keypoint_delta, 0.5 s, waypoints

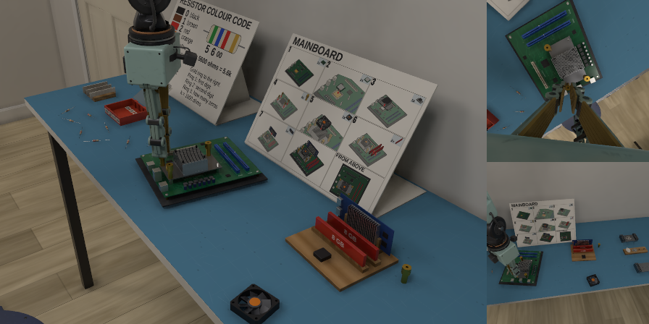R -184 542 985, -2 100 0, -15 0 -99, 13. Camera 632, 0 51 86, 100 0 0

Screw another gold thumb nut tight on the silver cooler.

R499500500510500480490499519
